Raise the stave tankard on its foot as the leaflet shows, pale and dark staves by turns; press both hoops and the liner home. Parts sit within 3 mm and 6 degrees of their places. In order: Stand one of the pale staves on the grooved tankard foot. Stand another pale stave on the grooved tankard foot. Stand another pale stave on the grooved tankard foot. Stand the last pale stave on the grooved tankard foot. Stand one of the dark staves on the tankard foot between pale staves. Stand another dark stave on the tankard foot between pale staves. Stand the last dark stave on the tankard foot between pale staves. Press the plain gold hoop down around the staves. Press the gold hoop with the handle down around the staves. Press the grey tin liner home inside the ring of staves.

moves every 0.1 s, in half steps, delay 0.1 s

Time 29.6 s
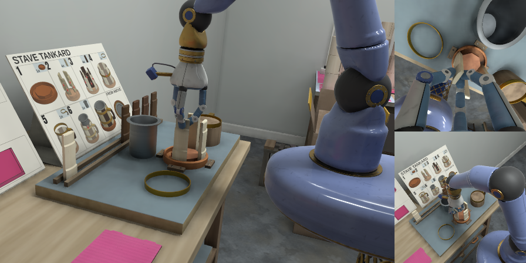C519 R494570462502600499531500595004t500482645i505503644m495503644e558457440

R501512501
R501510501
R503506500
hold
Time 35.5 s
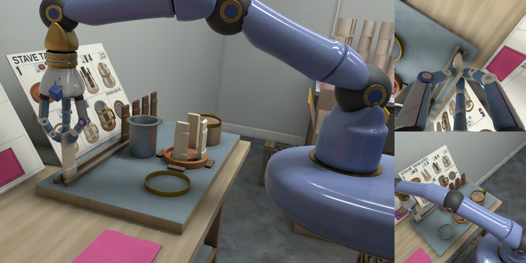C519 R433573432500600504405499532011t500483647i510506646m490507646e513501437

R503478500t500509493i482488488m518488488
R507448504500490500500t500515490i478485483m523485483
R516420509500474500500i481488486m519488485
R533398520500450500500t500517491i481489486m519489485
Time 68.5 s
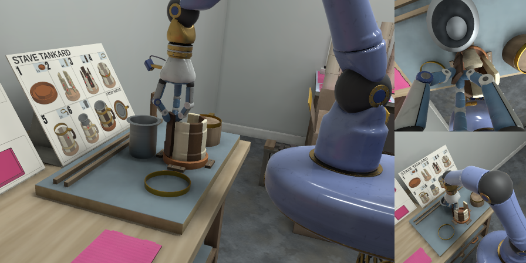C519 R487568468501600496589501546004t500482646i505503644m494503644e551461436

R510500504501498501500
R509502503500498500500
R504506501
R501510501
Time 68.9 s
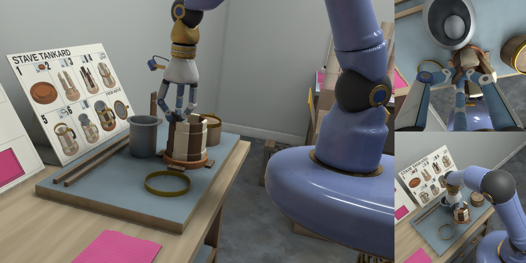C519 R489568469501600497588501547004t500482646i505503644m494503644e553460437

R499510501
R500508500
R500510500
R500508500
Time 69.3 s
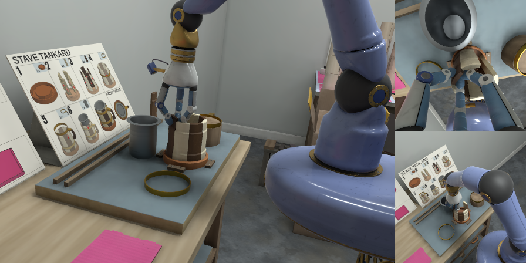C519 R488570469501600497588501547004t500482646i505503644m494503644e551460437

R500506500
R501504501
hold
hold
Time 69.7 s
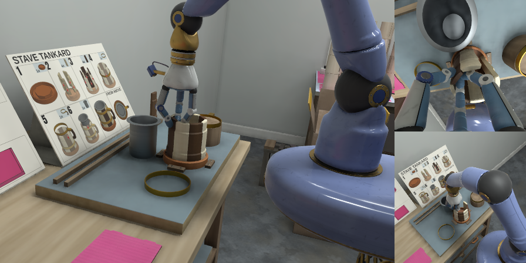C519 R489572469501600497588501547004t500482646i505503644m494503644e550461437

hold
Rt500493500i505503502m495503502
Rt500491500
Rt500491499m496503502
Rt500496500
Rt500501501
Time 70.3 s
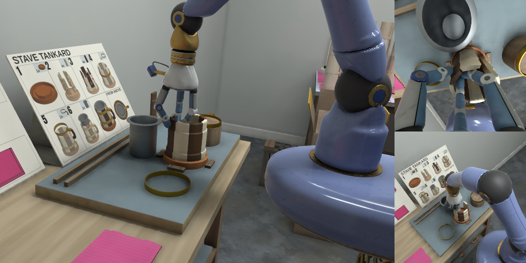C519 R489572469501600497588501547015t500474645i509505646m491505646e550461437

Rt500503501
hold
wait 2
R501498501
R503496503
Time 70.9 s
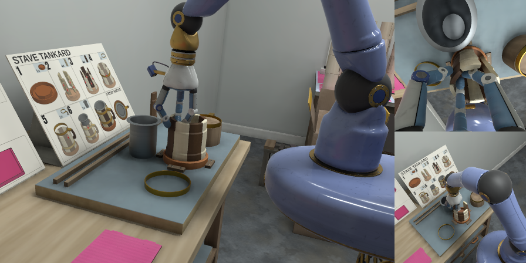C519 R489572469501600497588501547015t500476646i510506646m490506646e550461437

R503488500
R501476499
R499450501500498500500
R499432507500494500500
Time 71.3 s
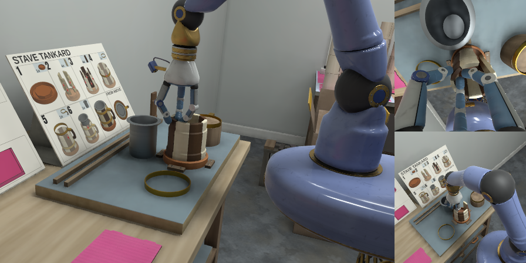C519 R489568469501600497588501547015t500476646i510506646m490506646e552460437

R495436523501480499500
R490454540501460499500
R481476567501436499500
R474492590501416499500
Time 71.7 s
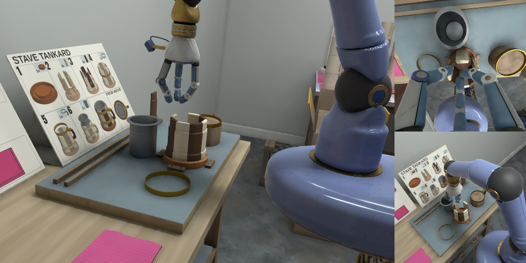C519 R487556475501600498576500565015t500476646i510506646m490506646e557458439

R467502603501406499500
R463504608503402500500
R462500609501400501500
R460496610501398501500
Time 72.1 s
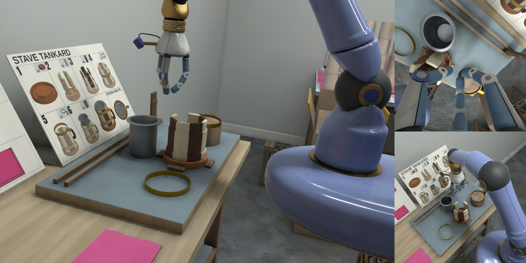C519 R480556495503600501517499599015t500476646i510506646m490506646e546464449

R462498612501400501500
R462502609501400501500
R459506606500400500500
R459512603501402501500
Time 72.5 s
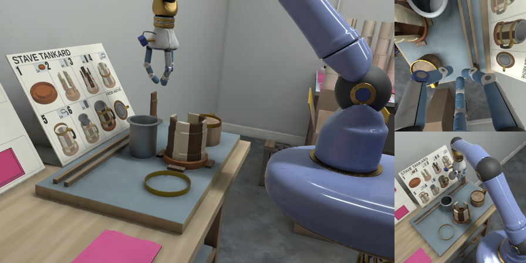C519 R474555517502600502446499584015t500476646i510506646m490506646e537475466

R465532596501412501500
R473550582501426501500
R482548554501450501500
R488534527501474501500
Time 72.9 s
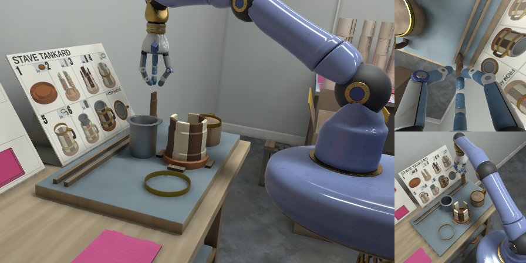C519 R469563536501600503408500539015t500476646i510506646m490506646e530496485

R493518510501490501500
R496510502501496501500
hold
hold
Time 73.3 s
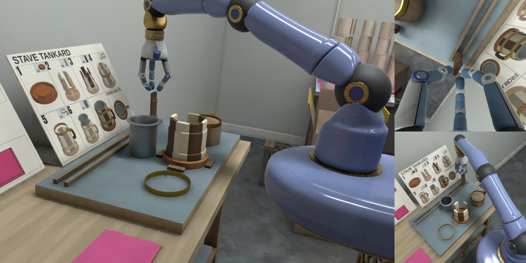C519 R468567539500600503405499531015t500476646i510506646m490506646e528502488

hold
R500500500
R500502500
R499516499
R499530499500502500500
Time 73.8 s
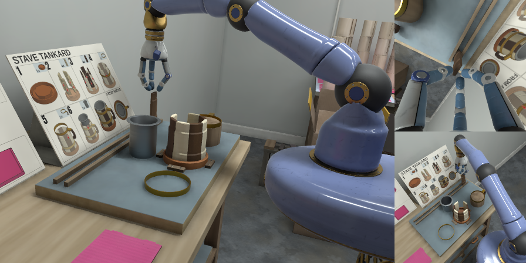C519 R468567538500600504405499531015t500476646i510506646m490506646e528502488

R500532497
R501524499
hold
R500504500
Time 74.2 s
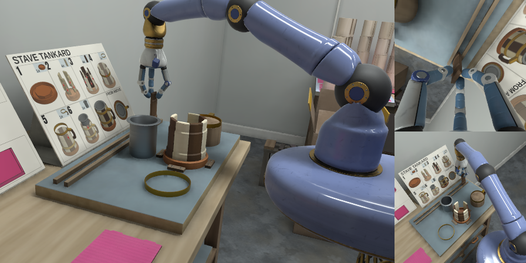C519 R468573538500600504405499532015t500476646i510506646m490506646e528502488

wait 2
Rt500502500
Rt500507500
Rt500511500
R500498500t500511500
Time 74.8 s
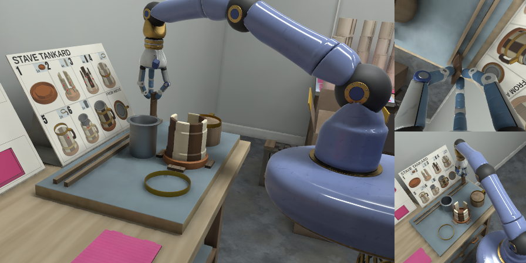C519 R468573538500600504405499532012t500480646i510506646m490506646e528502488

R499490501t500502499i493495497m507496497
R500476500t500506495i484489490m517489490
R501456496500496500500t500514490i478486484m522486484
R504440490501488501500i481488485m519488485
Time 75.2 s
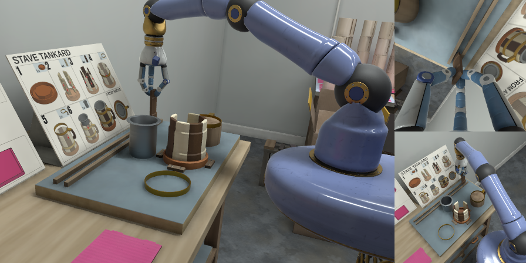C519 R468570538500600504405499532005t500482646i506504645m494504645e528502488

R513450474500468500500t500517491i479488485m521488485
R522468455501448499500
R532484437501426499500
R535494421500410500500t500517491m520488484
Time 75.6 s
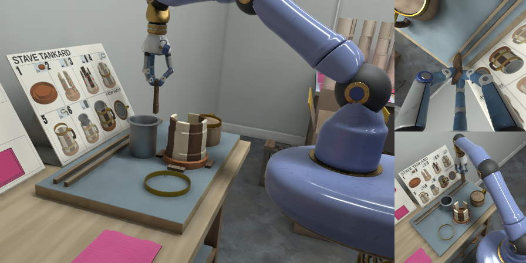C519 R472561532498600505400498504004t500482646i505503645m495503645e532491483

R538498415499404499500i479488484e544426453
R538500412500404497500
R538498415500404497500
R541496418500402497500
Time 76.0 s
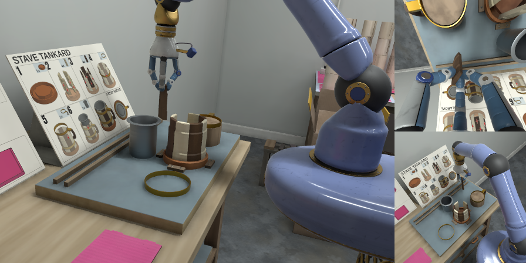C519 R480561515496600503422499438004t500482646i505503645m495503645e542474473

R541498421500402497500
R541500418500402497500
R541500415500402497500
R542500414500406497500
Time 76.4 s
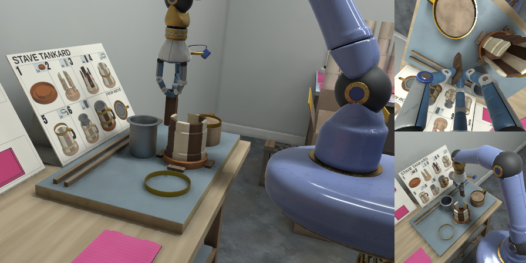C519 R489561499495600501483500402004t500482646i505503645m495503645e552464466

R537506422499416499500
R529512437499430499500
R518518460499454499500
R508522477499476499500
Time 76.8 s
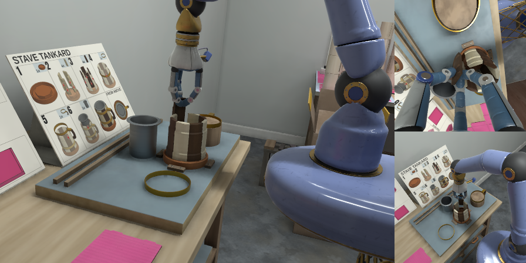C519 R495563485496600499539501408004t500482646i505503645m495503645e561459460

R503520491
R500516497
R499510501
R499506501500500500500
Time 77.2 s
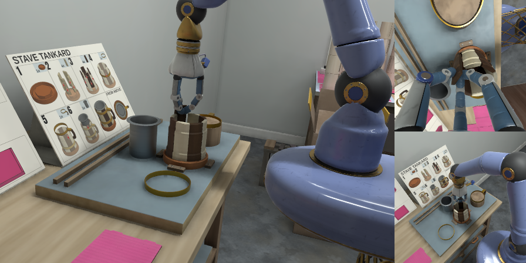C519 R495567483497600498545500411004t500482646i505503645m495503645e560459461

hold
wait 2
R500500497
R503500494501502499500
R504500490
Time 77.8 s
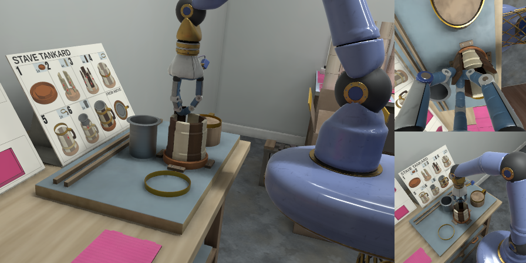C519 R495567483497600498545500411004t500482646i505503645m495503645e559459461

R504502490500502497500
R503504494
R501508499
R503510500
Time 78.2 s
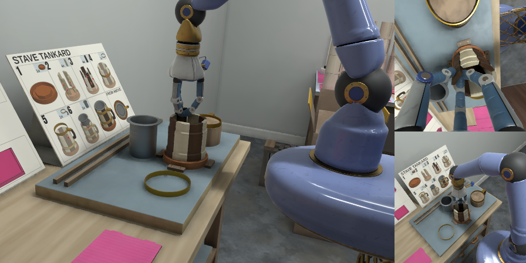C519 R496568482498600499544500410004t500482646i505503645m495503645e559459460

R501510499
R499510499
R499510499
R499510499
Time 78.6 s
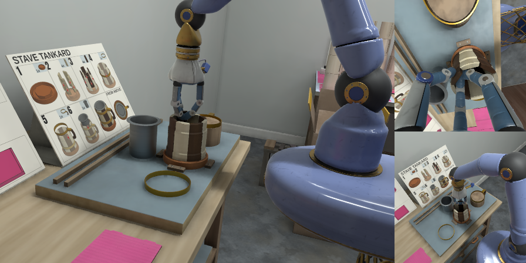C519 R496570481498600499544500410004t500482646i505503645m495503645e558460461

R500506500
hold
R500500500
hold
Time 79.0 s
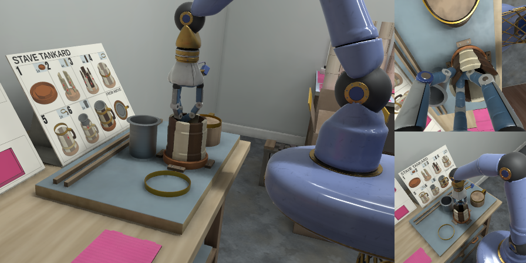C519 R496571481498600499544500410004t500482646i505503645m495503645e557460461

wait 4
R501500499t500512495i486492491m514492491
R503500497t500503499i496498498m503498498
R503500494t500499500i501500500m499500500
R503498494t500499500i501501500m499501500
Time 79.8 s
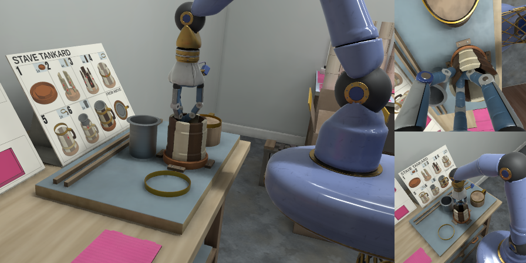C519 R496571481498600499544500410005t500481646i506503645m495503645e558460461

R503490497t500499499i501501499m499501499
R501478499t500498499i502501499m499501499
R503468500t500493500i508504500m492504500
R503464500t500487500i516509501m484509501
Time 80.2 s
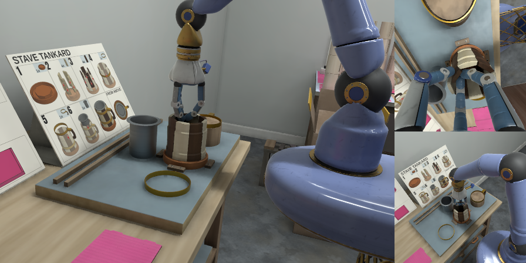C519 R496569480498600499544500410010t500479646i508505645m492505645e559459460

R503472500t500487501i517510502m482510502
R500482500t500493500m487507501
Rt500499500i507504500
Rt500502500i503502500
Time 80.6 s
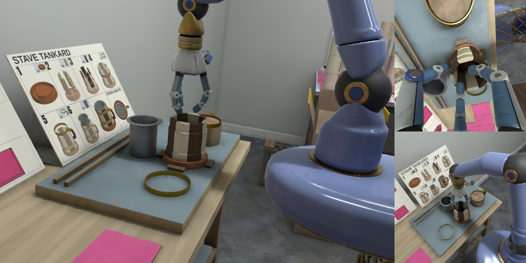C519 R497563480498600499544500410046t500465646i525515647m475515647e562458458

Rt500503500
hold
R500498500500502500500t500497500i504502500m496502500
R498488496500508500500t500491500i509505500m491505500
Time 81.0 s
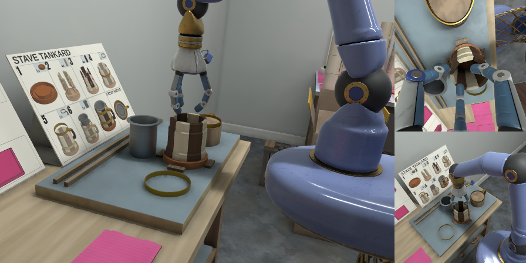C519 R497563480498600499544500410047t500468646i527516646m473515646e562458458

R495478487500516500500t500486500i513507500m487508500
R492480468499540501500t500484500i515509500m485509500
R490486447499564501500t500483500i516509500m484509500
R488492431500584500500t500483500i516509500m484509500
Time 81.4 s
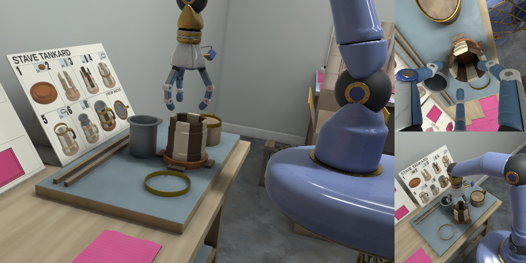C519 R496560475497600499523500403081t500451646i542524647m458524647e563457456

R487494423500598500500t500483500i516509500m484509500
R487496417499604501500t500483501i515509500m484509500
R490502411499604501500i512507500m488507500
R490524408499604501500t500492500
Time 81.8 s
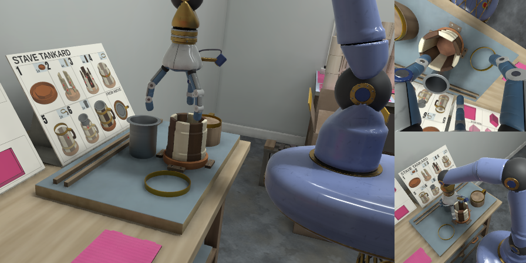C519 R494559457497600501454500411127t500429647i561535647m438535647e563456450

R490552411499600501500t500495499
R489584421499592501500
R492610435499578501500t500499500
R497614459499550501500
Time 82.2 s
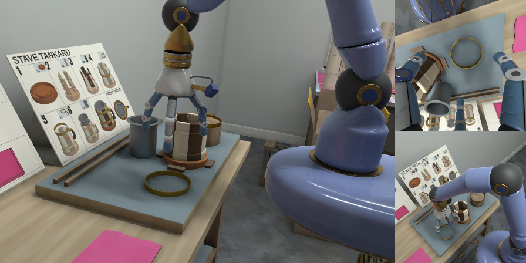C519 R492572437498600504407499462138t500422646i566538647m434538647e555458445

R504600481499526501500t500501500
R504568496499510501500
R500536500
R499514501
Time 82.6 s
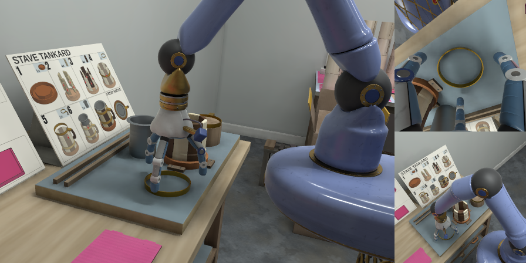C519 R492590432499600504402499480137t500423647i566538647m434538647e543465442

hold
hold
R500500500
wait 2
R499510501t500503500i498499500m502499500
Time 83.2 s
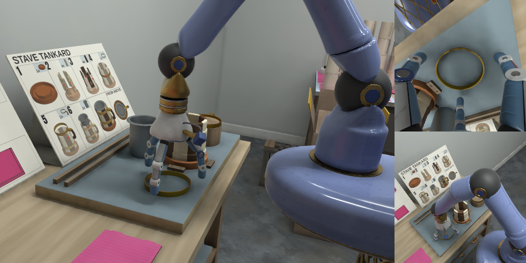C519 R491591432498600504402499479137t500423647i566538647m434538647e542466442

R499520504t500509500i494496500m506496500
R499520504t500512500i491495500m509495500
R500512503t500509500i491495499m509495499
Rt500506500i491495499m509495499
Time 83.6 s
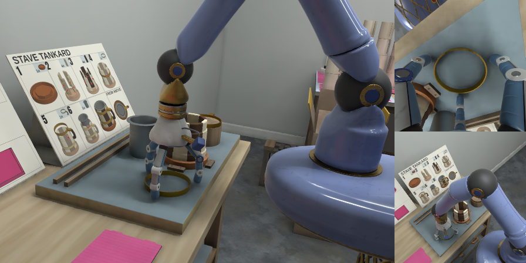C519 R491595433498600503402499479118t500434647i559534647m441534647e539468442

R500500500t500504500i491495500m509495500
Rt500505500i489494500m511494500
R500498500t500506500i500501500m511494500
R500492500t500501500i493497500m507496500
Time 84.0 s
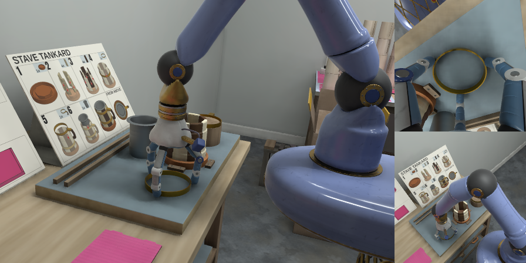C519 R491595433498600504402499479103t500439647i551529647m450529647e539468442

R500480500t500513500i478488498m520488498
R500450500t500524499i463479493m533480494
R500420503t500529498i462479491m538479491
R500394511
